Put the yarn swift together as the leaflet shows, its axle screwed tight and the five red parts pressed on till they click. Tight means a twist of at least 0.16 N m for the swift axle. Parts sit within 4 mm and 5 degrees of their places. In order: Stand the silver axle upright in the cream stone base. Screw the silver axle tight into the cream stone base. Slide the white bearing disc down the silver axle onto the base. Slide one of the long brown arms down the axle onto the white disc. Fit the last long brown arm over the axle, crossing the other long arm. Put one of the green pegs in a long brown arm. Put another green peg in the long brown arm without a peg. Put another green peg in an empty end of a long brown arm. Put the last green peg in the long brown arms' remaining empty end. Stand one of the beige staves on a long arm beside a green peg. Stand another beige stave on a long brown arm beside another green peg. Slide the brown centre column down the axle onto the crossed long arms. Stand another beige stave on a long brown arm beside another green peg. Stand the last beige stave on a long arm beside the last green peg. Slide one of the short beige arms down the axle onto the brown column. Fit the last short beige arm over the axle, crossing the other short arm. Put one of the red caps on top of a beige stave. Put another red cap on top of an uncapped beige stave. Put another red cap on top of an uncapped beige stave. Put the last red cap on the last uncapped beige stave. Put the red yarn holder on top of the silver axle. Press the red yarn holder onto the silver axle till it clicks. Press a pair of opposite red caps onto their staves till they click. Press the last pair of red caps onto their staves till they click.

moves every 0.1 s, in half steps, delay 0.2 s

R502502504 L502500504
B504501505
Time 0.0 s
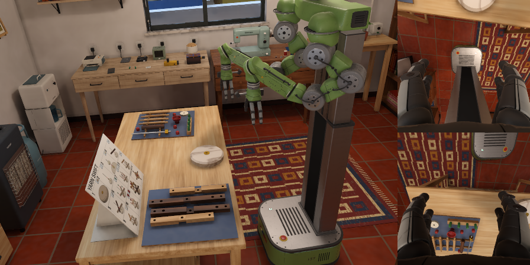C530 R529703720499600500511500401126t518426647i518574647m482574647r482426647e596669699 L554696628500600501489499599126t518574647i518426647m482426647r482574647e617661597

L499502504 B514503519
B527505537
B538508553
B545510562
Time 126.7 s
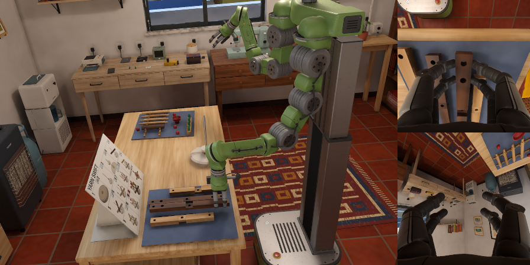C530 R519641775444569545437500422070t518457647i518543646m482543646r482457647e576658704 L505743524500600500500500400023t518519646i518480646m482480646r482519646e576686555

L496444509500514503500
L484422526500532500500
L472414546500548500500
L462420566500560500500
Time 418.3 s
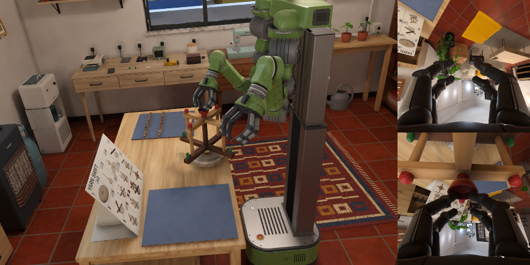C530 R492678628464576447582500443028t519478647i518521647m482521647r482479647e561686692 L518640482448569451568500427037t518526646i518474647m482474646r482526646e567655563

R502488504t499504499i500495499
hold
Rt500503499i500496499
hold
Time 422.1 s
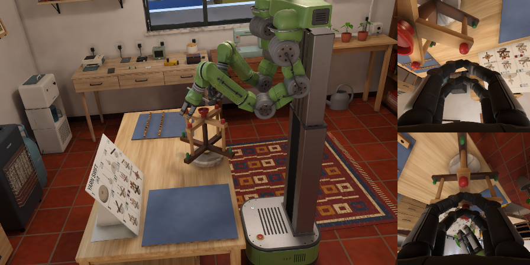C530 R508680651470588464576500435000t519495646i518505646m482505646r482495646e576682699 L472680608455588514469500405000t518504646i518495647m482494646r482503646e563670602

hold
R500512503 L503510502
R500518503500502500500 L504518501
R500520503 L503522500
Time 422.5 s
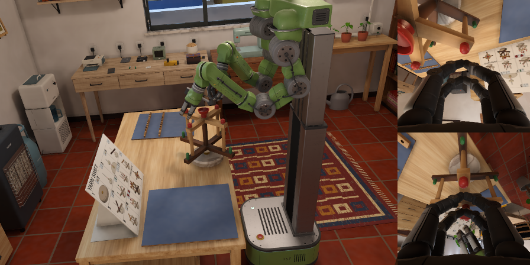C530 R508680651470588464576500435000t519495646i518505646m482505646r482495646e576683699 L472680608455588514469500405000t518504646i518495647m482494646r482503646e563670602

R500520503e495504496 L503520500
R500518503e498500499 L503518502
R502516504 L505516504
R504514505 L504512505
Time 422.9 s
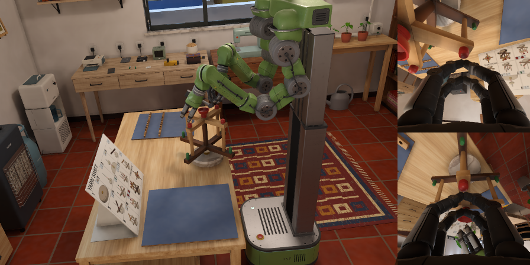C530 R508684650470588464576500435000t519495646i518505646m482505646r482495646e578684700 L472684608455588514469500405000t518504646i518495647m482494646r482503646e565672602

R501514506t500524485i500466476m500466476r500534476 L504514505
R499514504t500520488i500471481m500471481r500529481 L501516506
R499516504t500516491i500477487m500476486r500524486 L499518504
R499518504t500512494i500483491m500482491r500518491 L499520504
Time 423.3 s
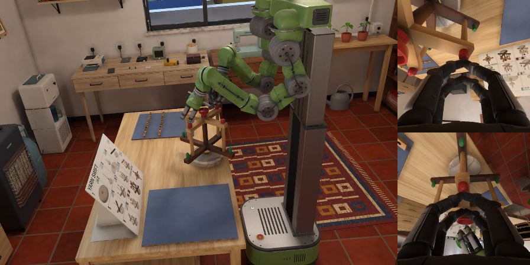C530 R509685650469588464576500435000t519495646i518505646m482505646r482495646e578684700 L473685608454588514469499405000t518504646i518495646m482494646r482503646e565673602

R498518503t500508497i500489496m500488495r500512495
Rt500506498i500493498m500492497r500508497 Lt500476486i500534478m500532480r500467478
R496518505498500499500 Lt500480489i500529483m500526484r500472483
Rm500491496r500509496 Lt500484492i500524488m500521489r500478488
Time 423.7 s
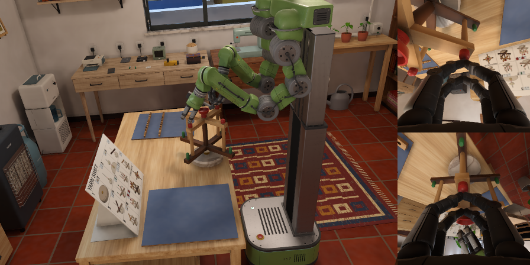C530 R509685650469588464576500435000t518494647i518504645m482505647r482494647e578684701 L473686608454588514469499405000t518505646i518496646m482494646r482503646e565673602

Ri500493498 Lt500488494i500517492m500516493r500484492
R496514505 L499518504t500487494i500518491m500517492r500482491
R496496505 L499500504t500485492i500519490m500519490r500481489
R495474504 L499476504500498497500t500484492i500520489m500520489r500479488
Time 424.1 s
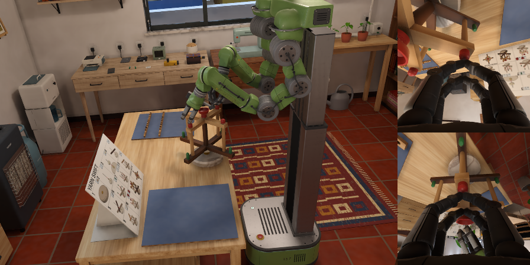C530 R509685650469588464576500435000t518493647i518504645m482506647r482494647e579685701 L473686608454588514469499405000t518506647i518496646m482493646r482504647e565673602

R490450503t500508497i500491496m500490495r500510495 L504452505500496500500t500483492i500522488m500521489r500478488
R486442502500498500500t500508496i500488494m500488494r500512494 L515440506500494500500t500483492i500524487m500522488r500477487
R472462502t500509496i500487494m500487494r500513494 L536462508500490500500t500482491i500525486m500523487r500476486
R453492501500498500500t500510495i500486493m500486493r500514493 L556490511500484500500t500482490i500526484m500524486r500475485
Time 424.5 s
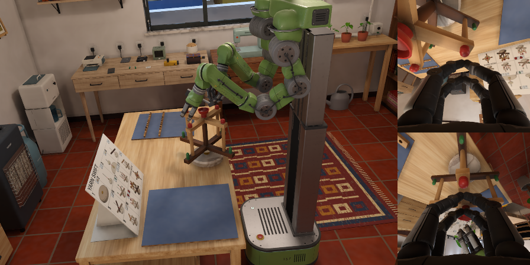C530 R507678650470588464576499435000t518494647i518506647m482506647r482494647e574679699 L473679608455588513471500404000t518505647i518495647m482493646r482504646e563669602

R426516496500496500500t500511495i500485493m500485492r500515492 L577516513500478500500
R405522491499494502500i500483492m500483492r500517492 L593526515498472499500t500481489i500528483m500526485r500474484
R394506490499494502500t500512494i500482491m500482491r500518491 L603510518498468499500t500480488i500530481m500528483r500472482
R393482492t500513493i500481490m500481490r500519490 L606484517500468497500t500479487i500531480m500529482r500471481
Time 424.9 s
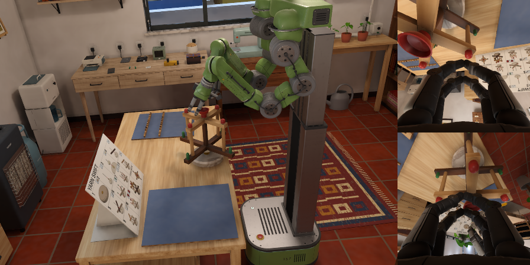C530 R496677649471588463578499437000t518495647i518506646m482505647r482494646e561678694 L486677609453588508483500401000t518505647i518495647m482494646r482504646e577672602

R409468493500496503500t500514493i500480489m500480489r500520489 L594470513501472498500t500478487i500532479m500530481r500470480
R429470496500496503500t500515492i500479488m500479488r500521488 L578472512501478498500t500478486i500533478m500531480r500469479
R454496496i500477487m500478487r500523487 L556498511500484497500t500477486i500534477m500532479r500468478
R470524498t500516491m500476486 L537526510500488497500t500476485i500535476m500532478r500467477
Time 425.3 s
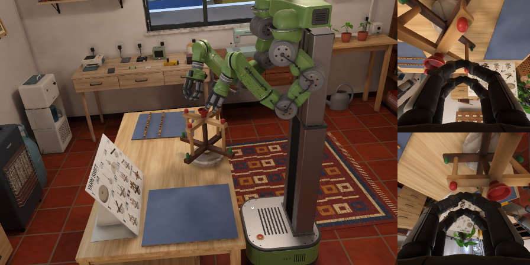C530 R473673646473588462580499440000t518495646i518505646m482505646r482495646e544672690 L508673611452588497506500400000t518504646i518495647m482494646r482504646e592669597

R486542499499500502500t500517491i500475486m500475486r500525486 L519542508i500536475m500533478r500466476
R495542504t500518490i500474485m500474485r500526485 L507542507t500475484i500537474m500534477r500465475
R501530506i500473484m500473484r500527484 L503528507i500537473m500535476r500465474
Rt500519489i500472483m500472483r500528483e519472494
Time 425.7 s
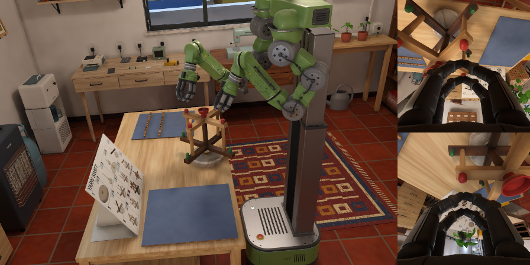C530 R469678645473588462581500441000t518495646i518505646m482505646r482495646e542675690 L513679611453588494512500401000t518504646i518495647m482494646r482503646e596672594

Rt500520488i500471482m500471482r500529482
Rt500521488i500470481m500470481r500530481e515464489
Rt500521487i500469480m500469480r500531480e514464491 L503502507
Rt500522487i500468479m500468479r500532479e514464491
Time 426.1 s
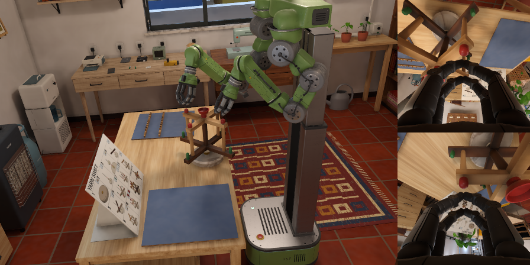C530 R469680645472588462580500441000t518495646i518505646m482505646r482495646e543676690 L513681611453588495511500401000t518504646i518495647m482494646r482503646e597673594

Rt500523486i500467478m500467478r500533478e514464491
R502500501i500466477m500466477r500534477
Rt500524485i500465476m500466476r500535476
Rt500525484i500464475m500465475r500536475
R502502504
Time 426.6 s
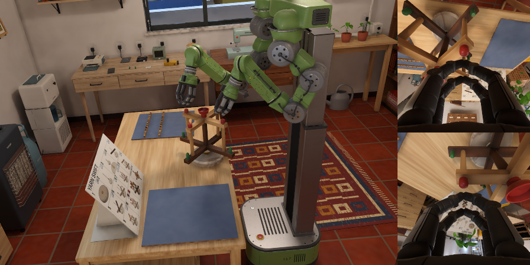C530 R469680645472588462580500441000t518495646i518505646m482504646r482495646e543676690 L513681611453588495511500401000t518504646i518495647m482494646r482503646e597673594

hold
R502506504 L501504506
R502514504 L500508507498498499500
R500518503 L500512507
R500518503 L501514506
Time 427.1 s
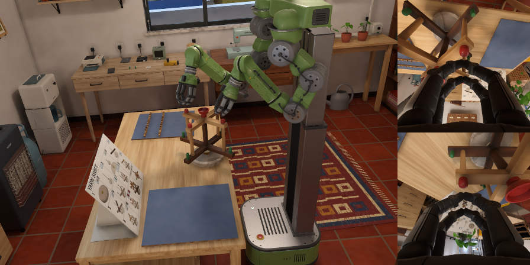C530 R469682645472588462580500441000t518495646i518505646m482504646r482495646e543676690 L513682612453588494512499401000t518504646i518495647m482494646r482503646e597674594

R500514503500498500500 L502514504
R500514503 L502512504
R500514503 L501510506
R503512502 L501510506
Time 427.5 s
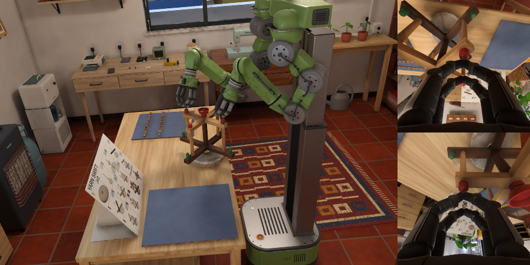C530 R469684645472588462581500441000t519495646i518505646m482504646r482495646e544677691 L513685611454588494512499401000t518504646i518495647m482494646r482503646e597675593

R502512504 L503510507
R502516504i500465475 L501512506
L501514506i500537474
R500518503 L499514504t501475485i500536476m500533478r500466476
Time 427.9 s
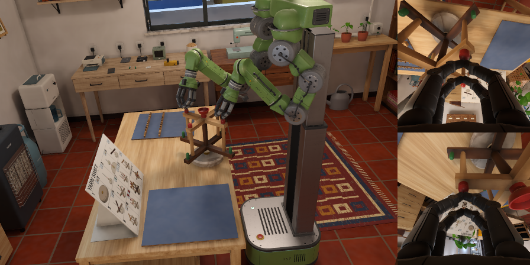C530 R469685645472588462581500441000t518495646i518504645m482504646r482495646e545678691 L513686612453588494512500401000t518505646i518496646m482494646r482503646e598675593

Rt500522487i500470481m500470480r500531480 Lt501479488i500531481m500528483r500471481
Rt500518490i500476486m500475485r500525485 Lt501483491i500526486m500523487r500476486
Rt500513494i500481491m500481490r500520490 Lt500487494i500520491m500517492r500482491
Rt500509496i500488495m500487494r500513494 Lt500492496i500513494m500510495r500488494
Rt500506497i500493497m500492496r500509496 Lt500493497i500510496m500508497r500491496
R499506504t500503498i500498499m500496497r500504497 L496504505t500497498i500505498m500504498r500495497
R499488504t500486501i500516503m500514501r500486501 L498484506t500514501i500485502m500486501r500515501
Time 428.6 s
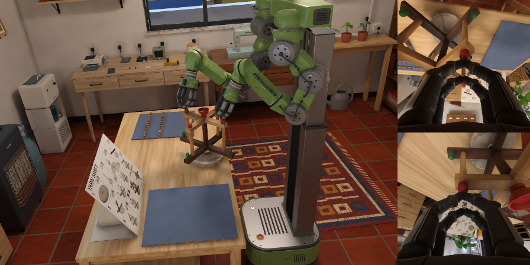C530 R469685645472588462581500441000t519493647i518503645m482505647r482494647e545678691 L513686612453588494512500401000t518507647i518496646m482493646r482504647e598676593

R498462506498502499500t500467501i500535503m500534501r500466501 L493462503497500500500t500530501i500466502m500467501r500536501
R498438513500504500500t500463500i500541501m500539501r500461501 L488444496494498501500t500534500i500459500m500461500r500541500
R497442525499506502500t500474499m500530499r500470499 L475446480492496501500t500527498i500469499r500531499
R492464539499510502500t500488498 L456458458486496502500
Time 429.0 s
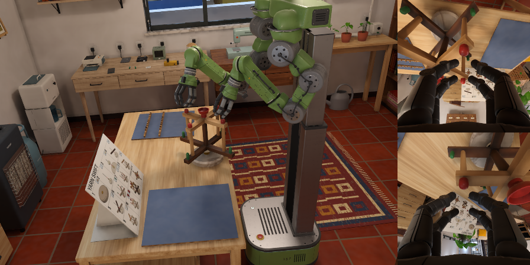C530 R468678646472588462580500440053t518464648i518532648m482533648r482467648e542675690 L511679611453588492513498401049t518534648i518469648m482466648r482532648e594672595

R482494559500514503500t500496499 L437476437480494500500
R470516579499520504500 L422494424477490501500t500502500
R463522596498526506500 L415508412479486502500
R460514607498530506500 L417518406480484503500
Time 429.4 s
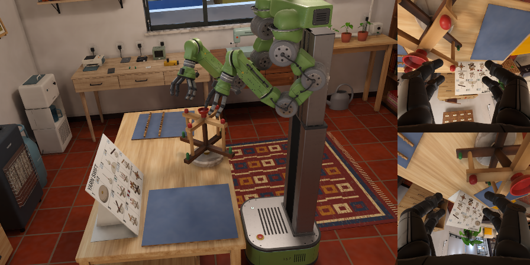C530 R465675657466587465574501432079t518452646i518548647m482548647r482452647e541674694 L499673598454587480517486402079t518548646i518453647m482452646r482548647e584668601

R462500608500532507500 L424524401482480504500
R465490600500530507500 L432524399485474504500
R472488583501524506500 L442518392492466504500
R480492562502516504500 L454512386499460504500e435500473
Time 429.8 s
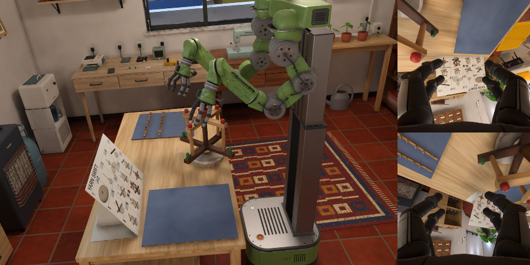C530 R455675681455585473556503417080t518452646i518548647m482548647r482452647e540676700 L481678574458583462533475409079t518548647i518453647m482452646r482548647e571672602

R489498539 L472504384505460506500e446496466
R497502518 L497494387509462509500e462494460
R503502507500502500500 L526482395512472511500
L552468407511488513500
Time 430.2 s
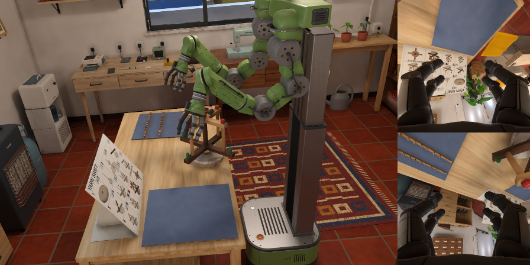C530 R453674687452585476551505414080t518452646i518548647m482548647r482452647e539675703 L477678550466583456557481420079t518548647i518453647m482452646r482548647e560670597

L573458419508504516500
L588452425506516516500
L587450430504522515500
R500504503 L575454433502524514500
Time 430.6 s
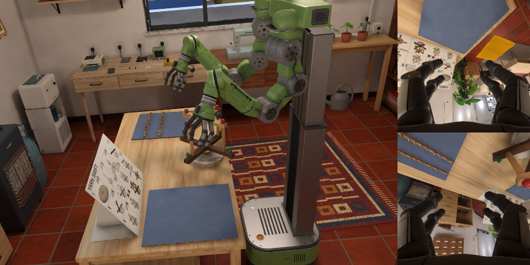C530 R453674687452585476551505414080t518452646i518548647m482548647r482452647e539675703 L490671534457582463556492418079t518548647i518453647m482452646r482548647e565670592

L552462441500518510500
L528476451499508504500
L509488470499502502500
L503496490
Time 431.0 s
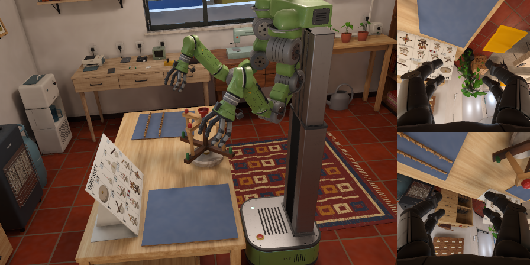C530 R453674687452585476551505414080t518452646i518548647m482548647r482452647e539675703 L501663521447579470546497411079t518548647i518453647m482452646r482548647e568668585

hold
L504500505
hold
L502500504
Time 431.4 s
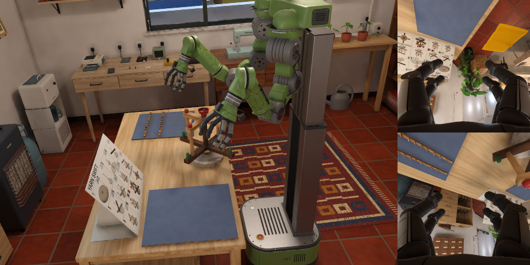C530 R453674687452585476551505414080t518452646i518548647m482548647r482452647e539675703 L501662519446579470545497411079t518548647i518453647m482452646r482548647e567668584

hold
hold
hold
hold
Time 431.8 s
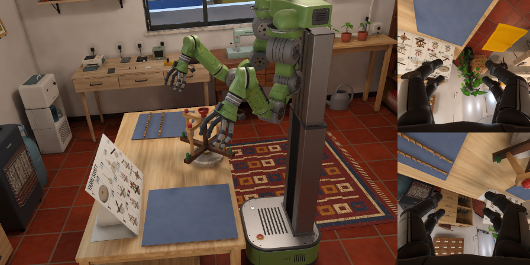C530 R453674687452585476551505414080t518452646i518548647m482548647r482452647e539675703 L501662519446579470546497411079t518548647i518453647m482452646r482548647e567668584

hold
hold
hold
hold
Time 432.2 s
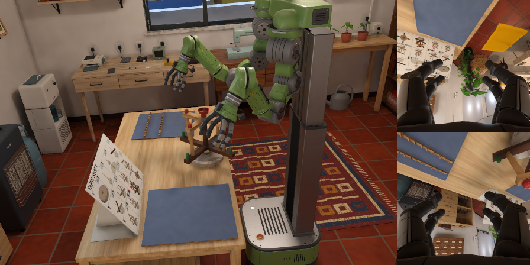C530 R453674687452585476551505414080t518452646i518548647m482548647r482452647e539675703 L501662519446579470546497411079t518548647i518453647m482452646r482548647e567668584

hold
hold
hold
hold
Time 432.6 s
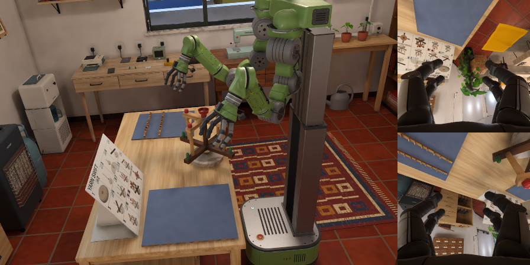C530 R453674687452585476551505414080t518452646i518548647m482548647r482452647e539675703 L501662519446579470546497411079t518548647i518453647m482452646r482548647e567668584

done
